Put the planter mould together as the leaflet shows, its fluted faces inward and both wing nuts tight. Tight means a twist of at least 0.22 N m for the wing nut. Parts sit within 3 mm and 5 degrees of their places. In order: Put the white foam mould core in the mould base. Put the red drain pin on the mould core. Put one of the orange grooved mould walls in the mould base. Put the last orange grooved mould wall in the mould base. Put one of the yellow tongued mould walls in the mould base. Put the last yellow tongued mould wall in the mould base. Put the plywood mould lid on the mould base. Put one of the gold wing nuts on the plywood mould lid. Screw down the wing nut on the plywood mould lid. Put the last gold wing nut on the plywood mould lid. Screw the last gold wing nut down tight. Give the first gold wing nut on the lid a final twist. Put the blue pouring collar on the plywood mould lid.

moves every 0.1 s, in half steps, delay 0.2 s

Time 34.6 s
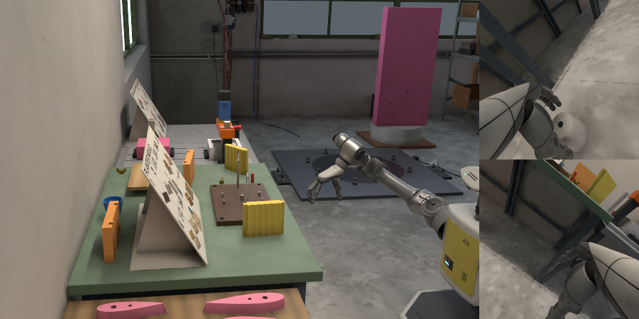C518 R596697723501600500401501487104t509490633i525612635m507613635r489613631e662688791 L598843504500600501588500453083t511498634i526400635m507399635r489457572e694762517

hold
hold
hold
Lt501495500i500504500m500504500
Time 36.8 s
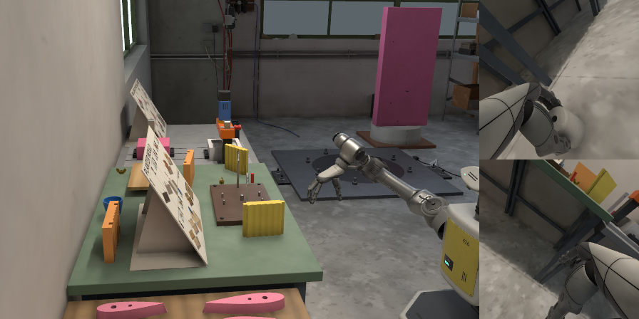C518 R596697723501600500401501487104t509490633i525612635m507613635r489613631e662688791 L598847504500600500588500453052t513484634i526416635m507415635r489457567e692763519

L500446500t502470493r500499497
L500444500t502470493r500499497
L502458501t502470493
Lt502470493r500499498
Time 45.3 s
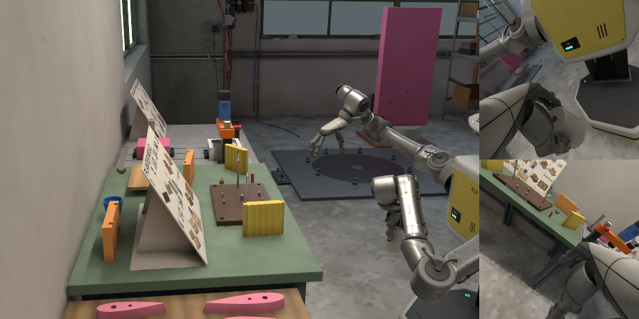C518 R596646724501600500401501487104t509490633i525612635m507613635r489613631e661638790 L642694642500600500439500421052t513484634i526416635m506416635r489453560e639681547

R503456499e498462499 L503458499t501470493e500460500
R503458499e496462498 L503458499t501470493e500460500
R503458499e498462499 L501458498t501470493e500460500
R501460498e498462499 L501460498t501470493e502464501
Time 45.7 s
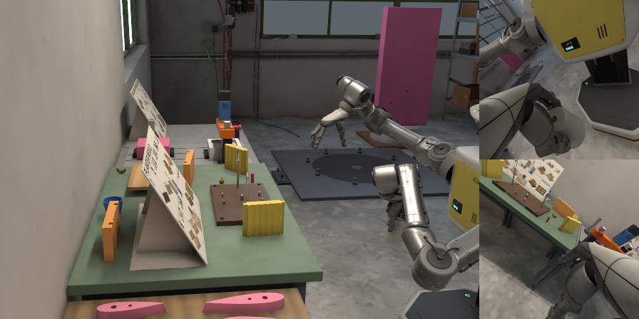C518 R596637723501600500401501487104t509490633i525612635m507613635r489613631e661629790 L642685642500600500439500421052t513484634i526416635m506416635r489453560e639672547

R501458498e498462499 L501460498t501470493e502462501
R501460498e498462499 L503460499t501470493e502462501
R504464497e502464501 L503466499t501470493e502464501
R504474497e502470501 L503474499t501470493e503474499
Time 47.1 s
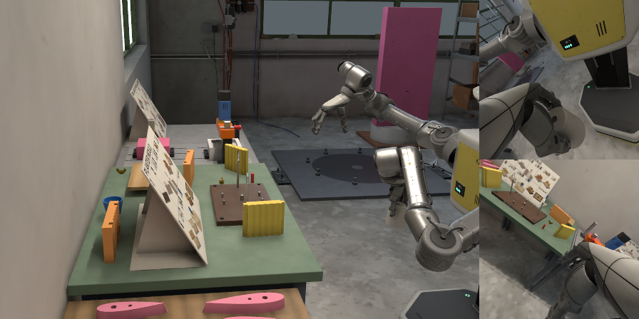C518 R596624724501600500401501487104t509490633i525612635m507613635r489613631e662614791 L642672642500600500439500421052t513484634i526416635m506416635r489453560e639658547

R501466498e498468499 L501468498t501470493e500468500
R503460499e496466498 L503462499t501470493e499464502
R503452499e495462497 L503452499t501470493e499456502
R503444499e493456496 L503444499t501470493e496450503
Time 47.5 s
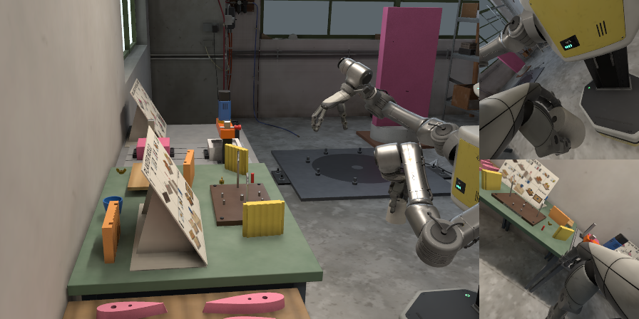C518 R596621723501600500401501487104t509490633i525612635m507613635r489613631e662610791 L642669642500600500439500421052t513484634i526416635m506416635r489453560e639654547

R504448497e493458496 L501448498t501470493e497454501
R504454497e495462497 L501454498t501470493e499460502
R501458498e496462498 L501458498t501470493e500462500
R501458498e496462498 L503460499t501470493e500462500
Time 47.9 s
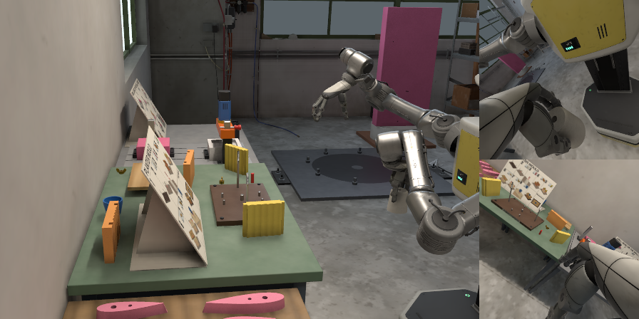C518 R596609723501600500401501487104t509490633i525612635m507613635r489613631e661601790 L642658642500600500439500421052t513484634i526416635m506416635r489453560e639644547

R503460499e496464498 L503462499t501470493e500462500
R503460499e496464500 L503460499t501470493e502462501
R503456499e498460499 L501456498t501470493e502460501
R504452497e496456498 L504452497t501470493e500456500
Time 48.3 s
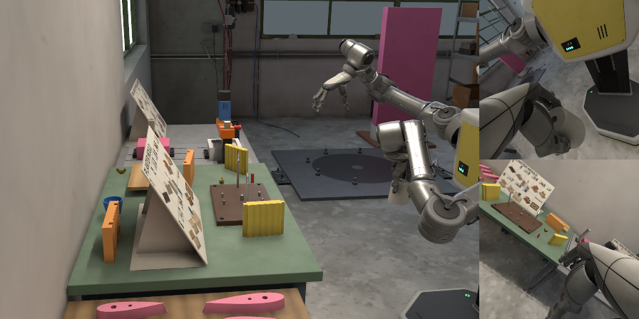C518 R596601723501600500401501487104t509490633i525612635m507613635r489613631e661593790 L642650642500600500439500421052t513484634i526416635m506416635r489453560e639636547

R504454497e496458498 L504454497t501470493e500458500
R502456496e496460498 L503456499t501470493e500458500
R501458498e496462498 L501458498t500470493e499460502
R503460499e496466498 L501462498t500470493e500462500
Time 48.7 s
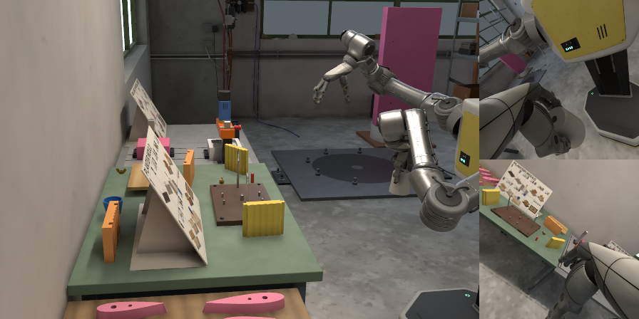C518 R596593723501600500401501487104t509490633i525612635m507613635r489613631e661584790 L642641642500600500439500420052t513484634i526416635m506416635r489453560e639628547

R503460499e496466498 L503462499t500470493e500464500
R504462497e496464498 L503462499t500470493e502464501
R504456497e496460498 L503456499t500470493e501460503
R503452499e496458498 L502454496t500470493e500456500
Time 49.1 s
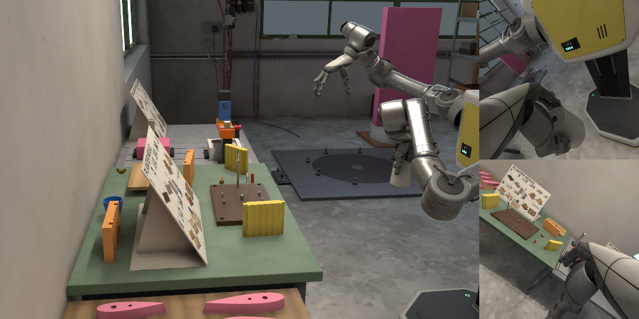C518 R596585724501600500401501487104t509490633i525612635m507613635r489613631e661576790 L642633642500600500439500421052t513484634i526416635m506416635r489453560e639620547

R503456499e496460498 L502458496t500470493e500460500
R504458497e496462498 L503458499t500470493e499460502
R502458496e496462498 L503458499t500470493e499460502
R501458498e496464498 L503458499t500470493e499462502
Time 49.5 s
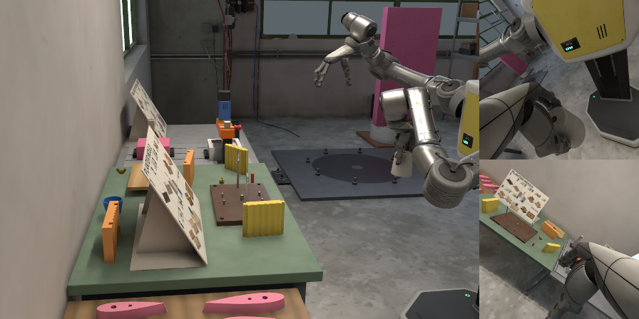C518 R596576724501600500401501487104t509490633i525612635m507613635r489613631e662568790 L642624642500600500439500421052t513484634i526416635m506416635r489453560e639611547

R503462499e496468498 L502462496t500470493e502466501
R504460497e496466500 L503460499t500470493m501514496e502464501
R504454497e496458498 L503456499t500470493e500456500
R504454497e496458498 L503456499t500470493e499456502
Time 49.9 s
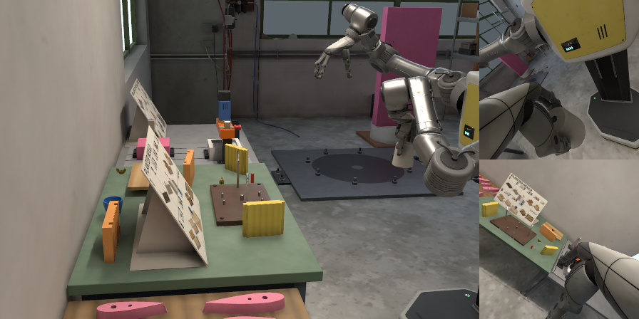C518 R596568724501600500401501487104t509490633i525612635m507613635r489613631e661560790 L642616642500600500439500421052t513484634i526416635m506416635r489453560e639603547

R503458499e496462498 L502458496t500470493e500460500
R503460499e496464498 L501460498t500470493e502462501
R503458499e496460498 L503458499t500470493e502460501
R504458497e498458499 L503458499t500470493e502460501
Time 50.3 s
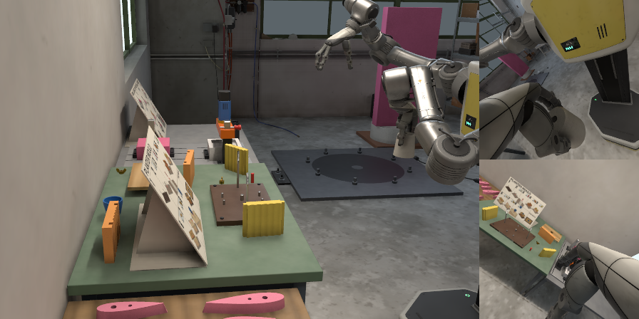C518 R596561723501600500401501487104t509490633i525612635m507613635r489613631e661551790 L642609642500600500439500421052t513484634i526416635m508416635r489453560e639595547

R504464497e500460500 L504464497t500470493e503464499
R504474497e500472500 L504474497t500470493e503474499
R502482496e496486498 L504484497t501470493e502484501
L501492498t501470493
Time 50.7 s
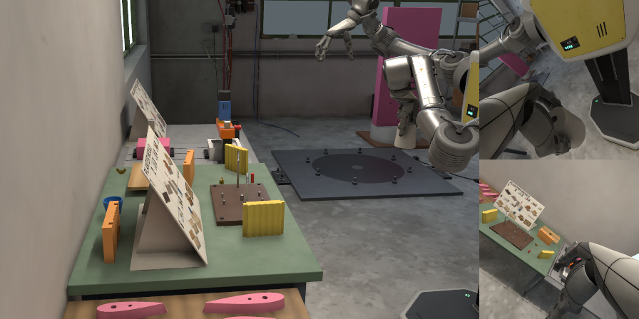C518 R596552724501600500401501487104t509490633i525612635m507613635r489613631e662543791 L642600642500600500439500421052t513484634i526416635m508416635r489453560e639587547

L501496498t501470493
Lt501470493
Lt501470493
Lt501470493m499514496
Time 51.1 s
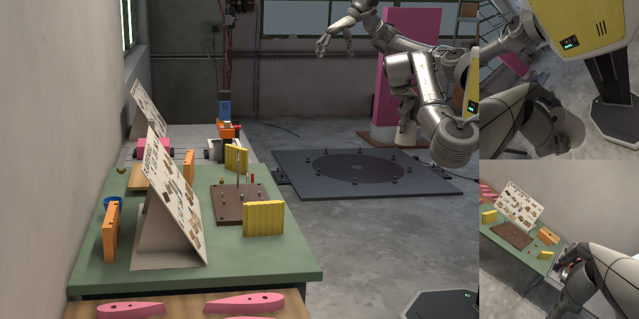C518 R596550723501600500401501487104t509490633i525612635m507613635r489613631e662541791 L642599642500600500439500421052t513484634i526416635m508416635r489453560e640585547

Lt501470493
Lt501470493 B503500500
R503498499 Lt501470493 B508500500
Lt501470493 B514500500
Lt501470493 B519500500
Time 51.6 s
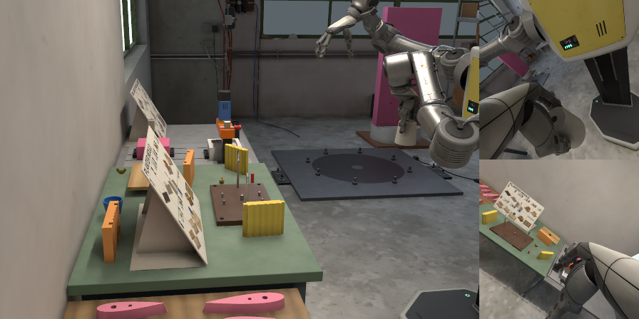C518 R596550723501600500401501487104t509490633i525612635m507613635r489613631e662541791 L642598642500600500439500421052t513484634i526416635m507416635r489453560e639585547

Lt501470493 B525501500
Lt501470493 B530501500
Lt501470493 B535501499
Lt501470493 B539500499
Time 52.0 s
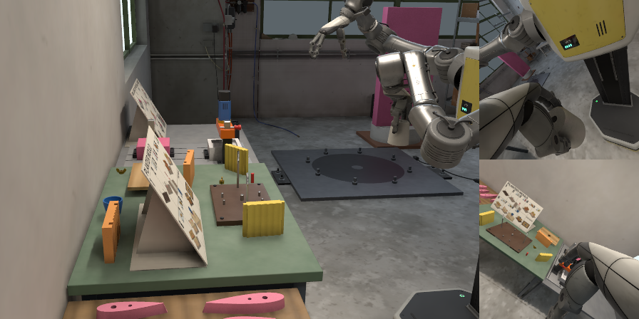C518 R588550723501600500401501487104t509490633i525612635m507613635r489613631e654541790 L634598641500600500439500421052t513484634i526416635m507416635r489453560e632585546

Lt501470493 B543501500
Lt501470493 B547501500
Lt501470493 B551501500
Lt501470493 B554501499
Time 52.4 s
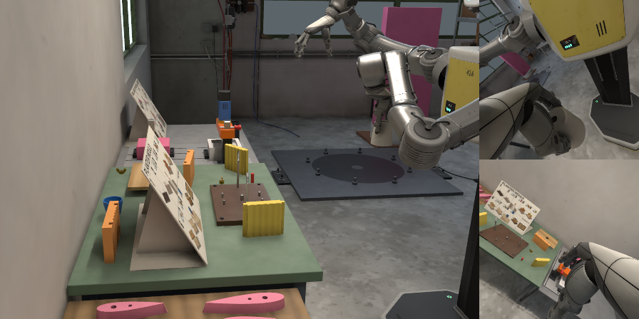C518 R573550720501600500401501487104t509490633i525612635m507613635r489613631e639541787 L619598639500600500439500421052t513484634i526416635m507416635r489453560e616585544

Lt501470493 B557501500
Lt501470493 B559501500
Lt501470493 B561501500
Lt501470493 B562501499
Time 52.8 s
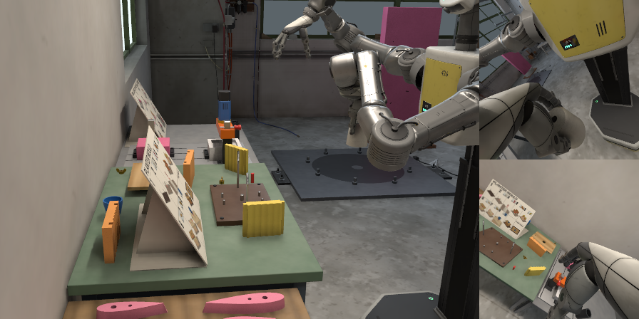C518 R551550717501600500401501487104t509490633i525612635m507613635r489613631e618541784 L597598636500600500439500421052t513484634i526416635m507416635r489453560e595585541

Lt501470493 B562501499
Lt501470493 B562501499
Lt501470493 B562501500
Lt501470493 B561501500
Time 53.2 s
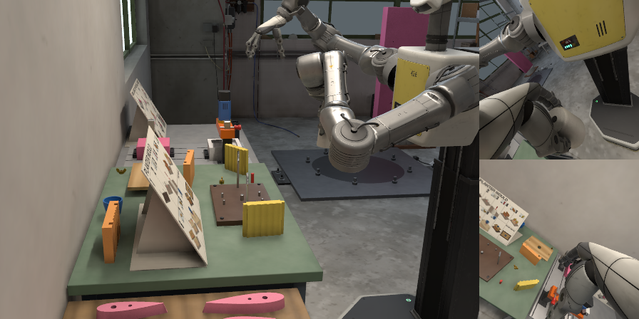C518 R530550714501600500401501487104t509490633i525612635m507613635r489613631e593541781 L576598633500600500439500421052t513484634i526416635m507416635r489453560e570585537

Lt501470493 B560501500
Lt501470493 B558501499
Lt501470493 B556501499
Lt501470493 B553501500
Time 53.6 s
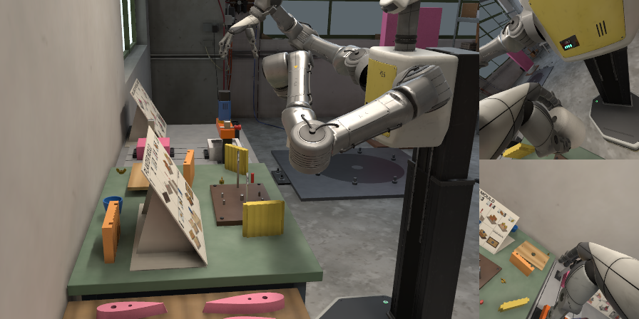C518 R502550710501600500401501487104t509490633i525612635m507613635r489613631e569541777 L548598629500600500439500421052t513484634i526416635m507416635r489453560e545585534

Lt501470493 B549501500
Lt502470493 B545501500
Lt502470493 B541501499
Lt502470493 B536501500
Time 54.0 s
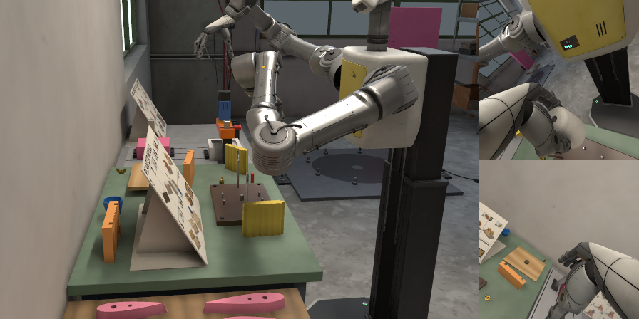C518 R480550707501600500401501487104t509490633i525612635m507613635r489613631e547541774 L526598626500600500439500421052t513484634i526416635m507416635r489453560e523585531

Lt502470493 B531501500
Lt502470493 B527500500
Lt502470493 B522500499
Lt502470493 B516500500
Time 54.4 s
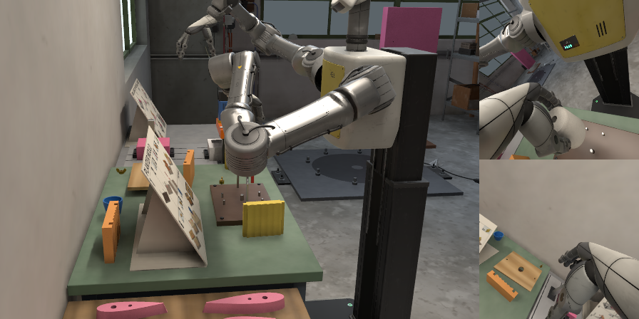C518 R465550705501600500401501487104t509490633i525612635m507613635r489613631e533540772 L511598623500600500439500421052t513484634i526416635m507416635r489453560e508585529

Lt502470493 B510501500
Lt502470493
Lt502470493
Lt502470493
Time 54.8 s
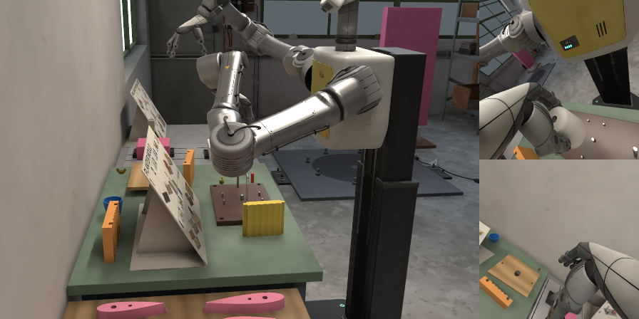C518 R458550705501600500401501487104t509490633i525612635m507613635r489613631e526540771 L504598623500600500439500421052t513484634i526416635m507416635r489453560e501585528

Lt502470493
Lt502470493
Lt502470493
Lt502470493
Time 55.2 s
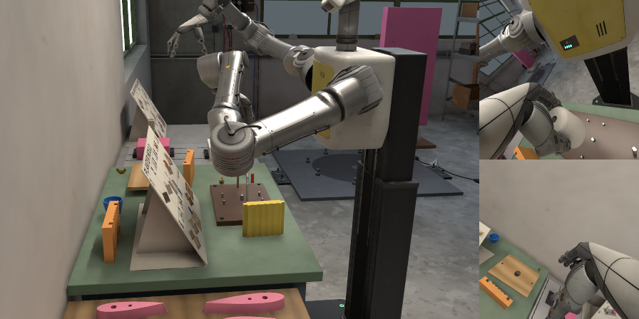C518 R459550704501600500401501487104t509490633i525612635m507613635r489613631e525540771 L504598622500600500439500421052t513484634i526416635m507416635r489453560e501585528

Lt502470493
Lt502470493
Lt502470493
Lt502470493
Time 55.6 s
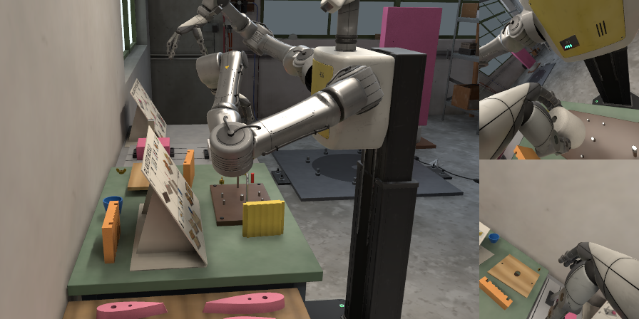C518 R458550704501600500401501487104t509490633i525612635m507613635r489613631e525541771 L504598622500600500439500421052t513484634i526416635m507416635r489453560e501585528

L505510498t502470493
L516532500t502470493
L522560501t502470493
L520582501t502470493
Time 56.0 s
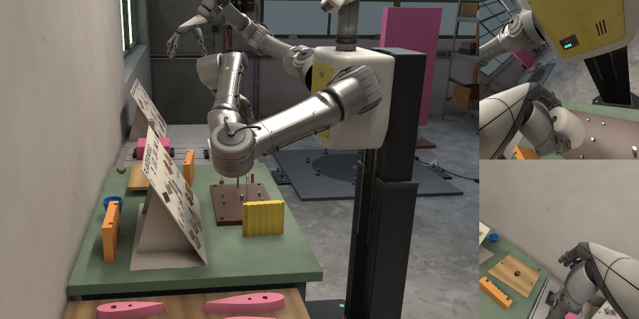C518 R458550704501600500401501487104t509490633i525612635m507613635r489613631e525541771 L504600622500600500439500421052t513484634i526416635m507416635r489453560e501585527

L512596499t502470493
L506602497t502470493
L505596496502500501500t502470493
L505584496t502470493
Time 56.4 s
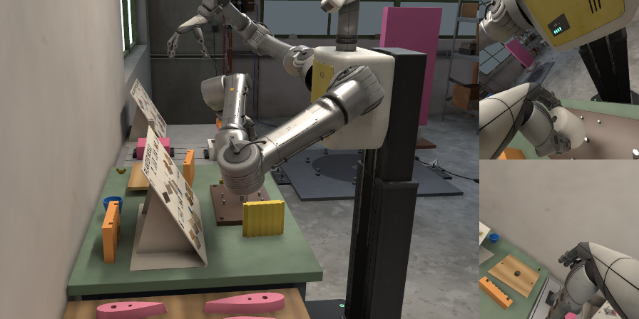C518 R458550704501600500401501487104t509490633i525612635m507613635r489613631e525541771 L507617623500600500439500421052t513484634i526416635m507416635r489453560e506596526

L504566497t502470493
L504548497t502470493
L504530497t502470493
L504514497t502470493
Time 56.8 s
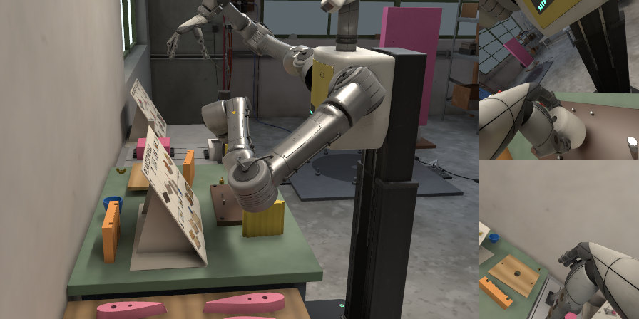C518 R458550704501600500401501487104t509490633i525612635m507613635r489613631e525541771 L507634622500600501439501421052t513484634i526416635m507416635r489453560e513606525

Lt502470493
Lt502470493
Lt502470493
L501500498t502470493
L500502500t502470493
L499504502t502470493
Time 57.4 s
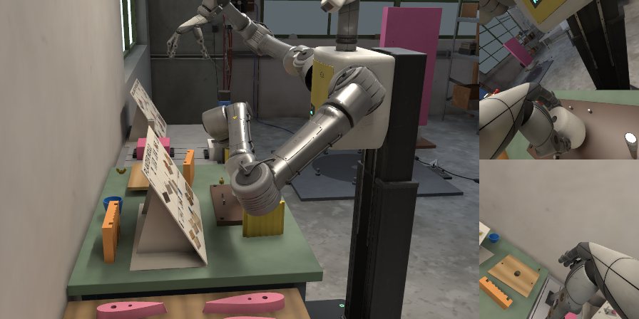C518 R458550704501600500401501487104t509490633i525612635m507613635r489613631e525541771 L508637622500600501439501421052t513484634i526416635m507416635r489453560e515608524

Lt502470493
Lt502470493
Lt502470493
Lt502470493
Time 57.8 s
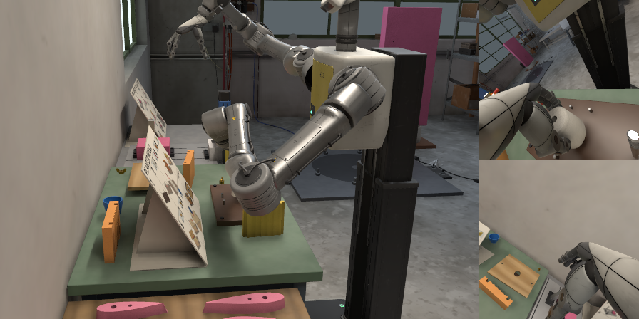C518 R458550704501600500401501487104t509490633i525612635m507613635r489613631e525541771 L507638623500600501439500421052t513484634i526416635m507416635r489453560e515608525

Lt502470493
Lt502470493
Lt502470493
L504498497t502470493
Lt502470493
Lt502470493
L501498498498500499500t502470493
Lt502470493
L503500499t502470493
L502502501501500498500t502470493
L502506501t502470493
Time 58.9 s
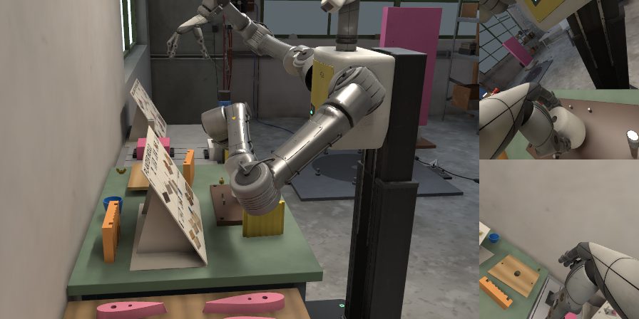C518 R458550704501600500401501487104t509490633i525612635m507613635r489613631e525541771 L507638623500600500439500421052t513484634i526416635m507416635r489453560e515608525

L501508498t502470493
L503508499t502470493
Lt503470493
Lt503470493
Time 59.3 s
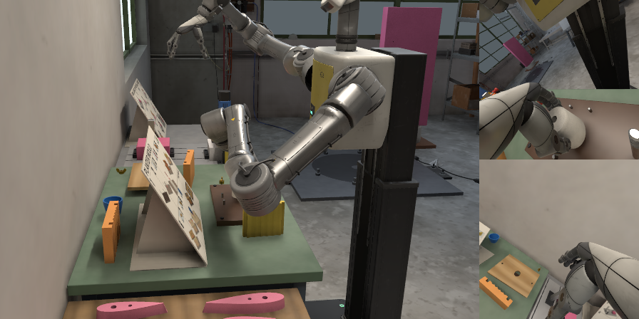C518 R458550704501600500401501487104t509490633i525612635m507613635r489613631e525541771 L507639623501600500439501421052t513484634i526416635m507416635r489453560e515609525

Lt503470493
Lt503470493
L501506498t503470493
L501514498t503470493
L503518499t503470493
L503516499t503470493e509516505
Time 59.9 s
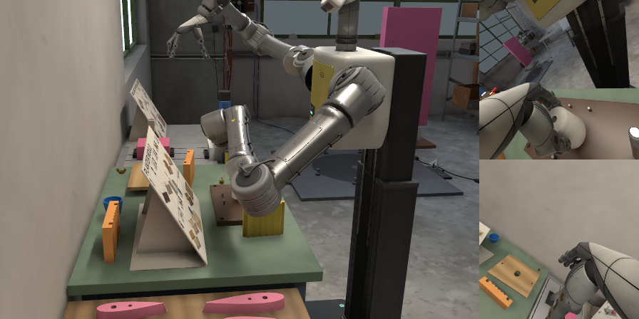C518 R458550704501600500401501487104t509490633i525612635m507613635r489613631e525541771 L507640623501600500439501421052t513484634i526416635m507416635r489453560e515609525

L503510499t503470493
L503504499t503470493
Lt503470494
Lt503469494m500513497
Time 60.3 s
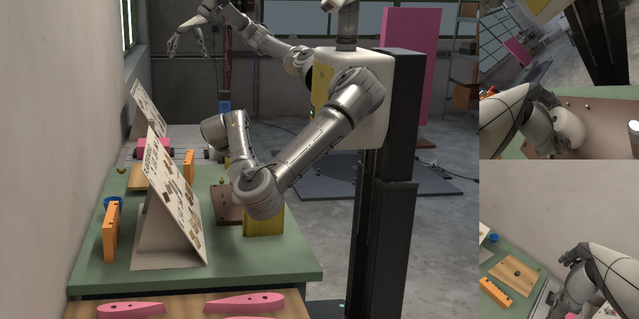C518 R458550704501600500401501487104t509490633i525612635m507613635r489613631e525541771 L507643623501600500439501421052t513484634i526416635m507416635r489453560e517612526

Lt502475495i498512498m500511497
Lt501490499i499504500m500504499
Lt500501500i500499500m499500500
Lm500499500
Li500499500
Lt500500499i500499500m500499500
Lt500502500i500498500m500497500
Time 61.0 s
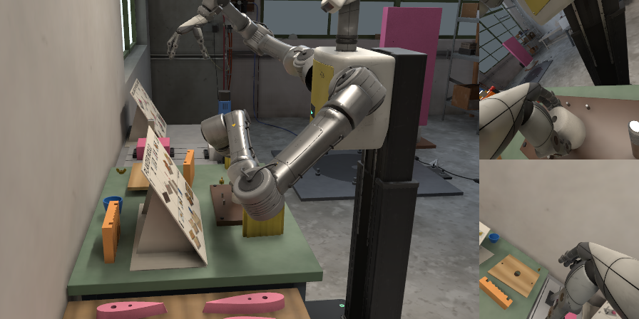C518 R458550704501600500401501487104t509490633i525612635m507613635r489613631e525541771 L507643623501600500439501421056t513487634i526415635m507415635r489453560e517612526

Lt499505500i500494500m500494500r500501503
Lt499507500i499491500m500491500r500502506
Lt499507500i499491500m500491500r500503507
Lt499504500m500495500r500502507
Li500498500
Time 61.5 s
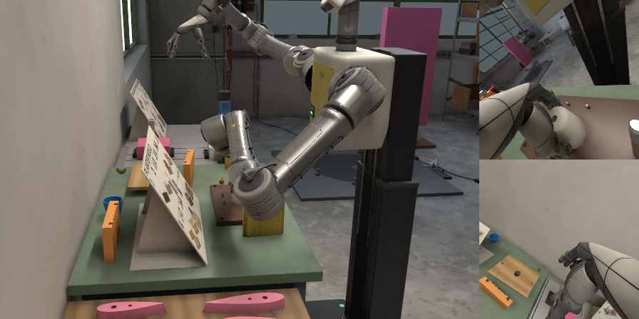C518 R458550704501600500401501487104t509490633i525612635m507613635r489613631e525541771 L507644623501600500439501421064t512490634i526410635m507410635r489454562e517612526

Lr500500503
hold
hold
L501484498
L501472498
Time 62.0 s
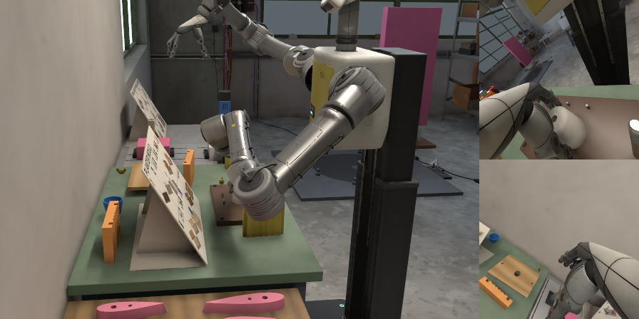C518 R458550704501600500401501487104t509490633i525612635m507613635r489613631e525541771 L507644623501600500439501421076t511495634i526403635m507404635r489457571e517612526

L503476499
hold
hold
hold
